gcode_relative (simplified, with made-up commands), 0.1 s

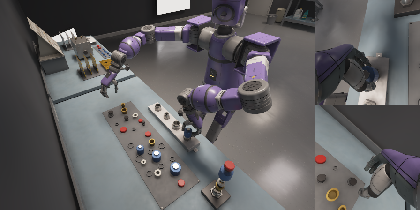R 591 -301 162, -1 0 -100, 98 17 -1, 50, tips 15 14 124, 24 80 126, 7 80 125, -10 40 66. L 350 154 78, 21 -26 -94, 59 -74 33, 40, tips 14 -18 124, 24 -72 125, 6 -73 125, -10 -43 56. Base. Camera 814 573 789, -41 -64 -65, -83 55 -2

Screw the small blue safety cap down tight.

T1 G91 G1 X0.0 Y0.0 Z0.0 A0.0 B0.0 C0.0 S50.0
T2 G91 G1 X0.0 Y0.0 Z0.0 A-0.1 B-0.1 C0.4 S25.3
T2 M100 (thumb) -0.1 4.2 0.7
T2 M100 (index) 0.4 -2.6 0.9
T2 M100 (middle) -0.1 -2.9 1.1
